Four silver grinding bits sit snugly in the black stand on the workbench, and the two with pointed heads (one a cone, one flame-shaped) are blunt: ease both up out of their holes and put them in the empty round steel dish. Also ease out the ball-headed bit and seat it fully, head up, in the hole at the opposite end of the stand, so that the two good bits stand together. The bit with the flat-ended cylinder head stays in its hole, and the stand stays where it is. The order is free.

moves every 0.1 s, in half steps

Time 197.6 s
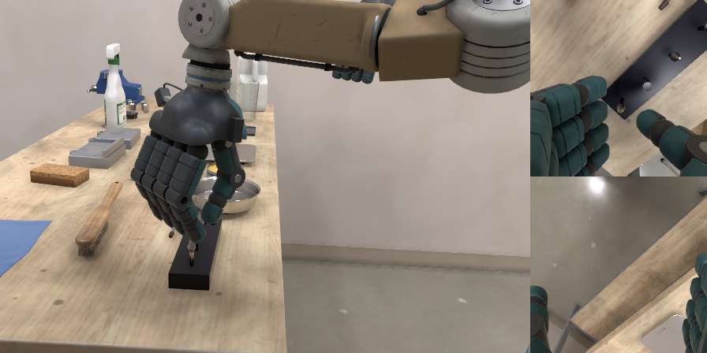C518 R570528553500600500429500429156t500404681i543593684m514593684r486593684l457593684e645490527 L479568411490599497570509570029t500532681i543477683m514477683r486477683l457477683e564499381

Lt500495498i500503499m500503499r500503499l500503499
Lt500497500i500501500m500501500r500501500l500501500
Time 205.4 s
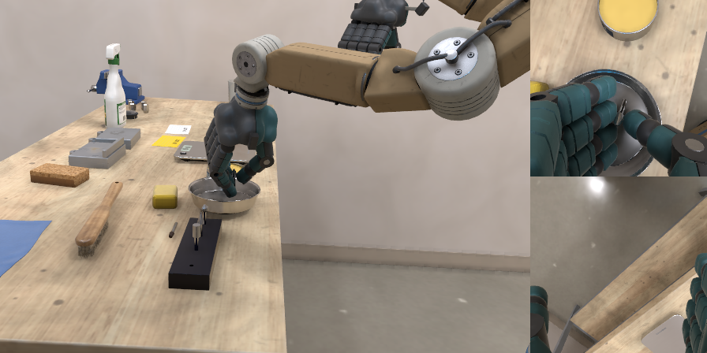C518 R570528553500600500429500429156t500404681i543593684m514593684r486593684l457593684e645490527 L490579487485591538596505527006t500519680i543487684m514487684r486487684l457487684e570514415

Lt500506500i500493500m500492500r500493500l500493500
Lt500508500i500492500m500491500r500492500l500492500
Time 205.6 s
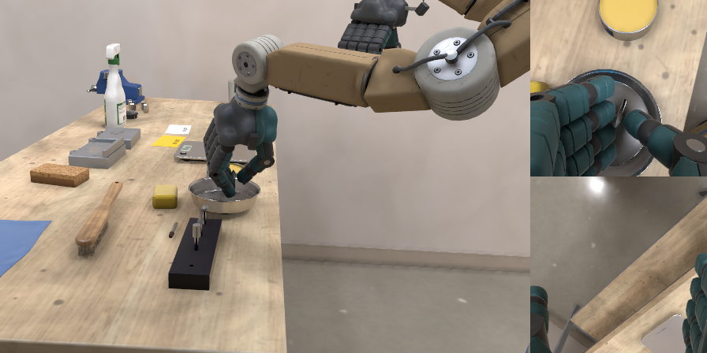C518 R570528553500600500429500429156t500404681i543593684m514593684r486593684l457593684e645490527 L490579487485591538596505527010t500521680i543484684m514484684r486484684l457484684e570514415

Lt500505500
hold
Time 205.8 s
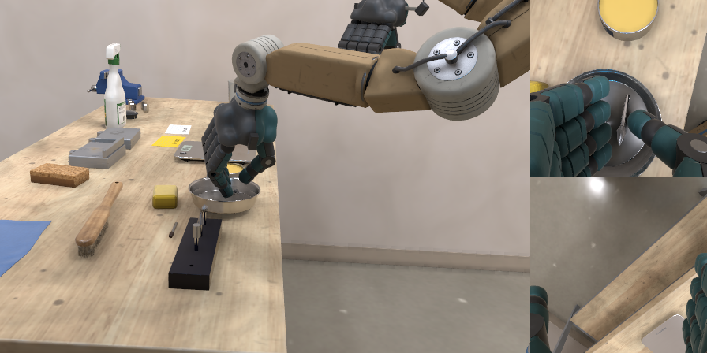C518 R570528553500600500429500429156t500404681i543593684m514593684r486593684l457593684e645490527 L490579487485591538596505527018t500524680i543480684m514480684r486480684l457480684e570514415

L504488500
L504462496498502500500m500499500
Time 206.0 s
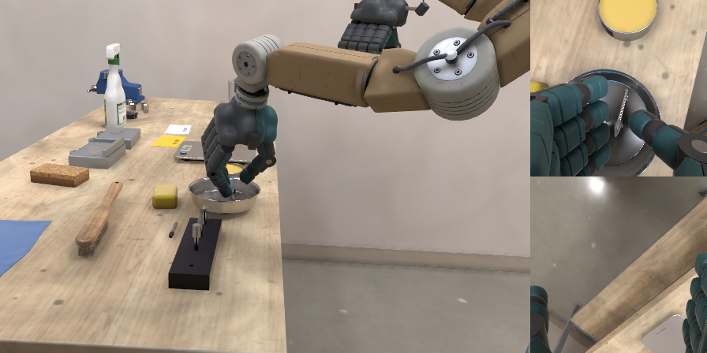C518 R570528553500600500429500429156t500404681i543593684m514593684r486593684l457593684e645490527 L490578487485591538596505527021t500525680i543478684m514478684r486478684l457478684e570514415

L501434488496504502500
L492432461486512503500
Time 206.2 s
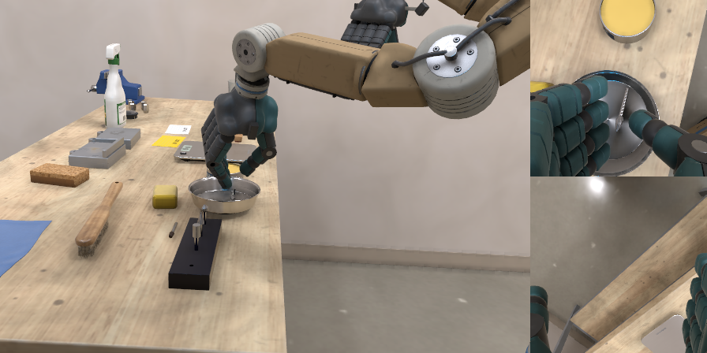C518 R570528553500600500429500429156t500404681i543593684m514593684r486593684l457593684e645490527 L490572486485592537597506525021t500525680i543478684m514478684r486478684l457478684e569513413

L485450433476522504500
L480466422474526505500
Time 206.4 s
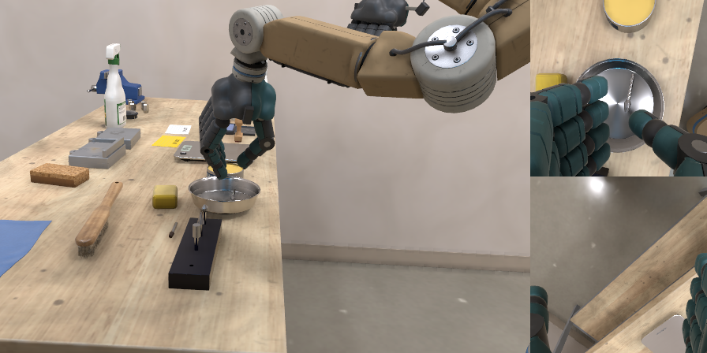C518 R570528553500600500429500429156t500404681i543593684m514593684r486593684l457593684e645490527 L488567480485594530598510517021t500525680i543478684m514478684r486478684l457478684e566510411

L482478423472526505500
L483484425472526505500
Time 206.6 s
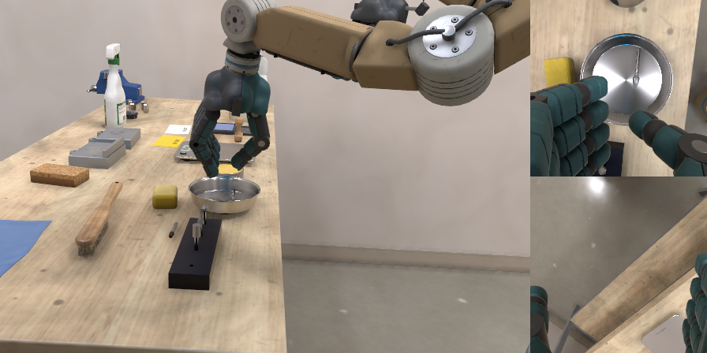C518 R570528553500600500429500429156t500404681i543593684m514593684r486593684l457593684e645490527 L486565473486596524599512509021t500525680i543478684m514478684r486478684l457478684e564508409

L483486427472526505500
L484494423471526507500
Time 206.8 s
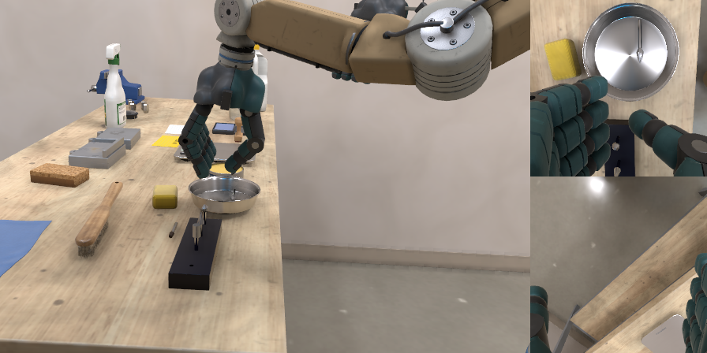C518 R570528553500600500429500429156t500404681i543593684m514593684r486593684l457593684e645490527 L484564465486598516599514498021t500525680i543478684m514478684r486478684l457478684e563506408

L484500421473526507500
L487512427474522505500
